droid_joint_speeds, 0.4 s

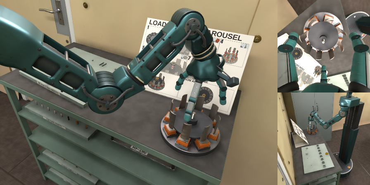R joints 55 38 98 -10 -97 -169, 357 -433 140, 0 0 -100, -32 95 0, 148, tips 0 -84 153, 73 42 153, -72 42 153. Torso joints 678. Base. Camera -165 -396 523, 77 22 -59, 30 -95 4

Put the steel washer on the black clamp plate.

[-0.07, -0.05, 0.11, -0.05, -0.05, 0.05, 0.09, 0.000, 0.031, 0.000, -0.019, -0.012, 0.000, 0.021, -0.012, 0.000, 0.000, 0.000, 0.000, 0.000]
